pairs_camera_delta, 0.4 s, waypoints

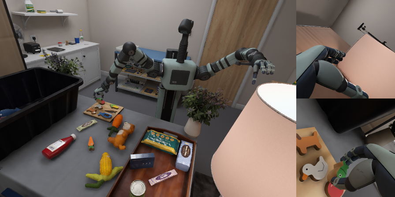R -401 4 1245, -10 86 51, -99 -14 4, 35, tips 13 15 104, 20 64 105, 6 62 105, -8 34 49. L 497 -94 684, -32 90 -29, 15 35 93, 81, tips 13 10 103, 18 -89 104, 3 -89 105, -11 -90 102. Base. Camera 758, 9 -86 -51

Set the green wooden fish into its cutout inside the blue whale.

R: position x=+73 y=+46 z=-63 rotation rx=-0.7 ry=+7.0 rz=+4.1 grip=-14 thumb thumb_x=+1 thumb_y=+13 thumb_z=-3 index index_x=-1 index_y=-8 index_z=-1 middle middle_x=+0 middle_y=-5 middle_z=-1 ring ring_x=+0 ring_y=+1 ring_z=-1 | L: position x=+0 y=-1 z=+0 rotation rx=+0.2 ry=+0.0 rz=-0.1 | base forward=+0 left=+1 turn_left=+0.0
